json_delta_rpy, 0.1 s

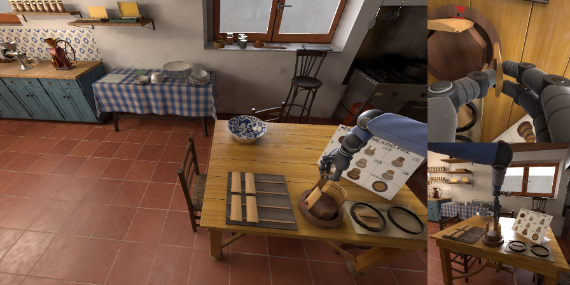R 883 -324 997, 8 4 -100, 95 32 9, 2, tips 0 -13 176, 15 12 178, -15 12 178. Base. Camera 138 22 1738, 70 27 -66, 35 -94 -1

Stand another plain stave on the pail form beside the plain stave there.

{"arm": {"position": {"x": -1.2, "y": -1.0, "z": -0.3}, "rotation": {"roll": 0.3, "pitch": -0.1, "yaw": -0.7}, "grip": 0.00}}
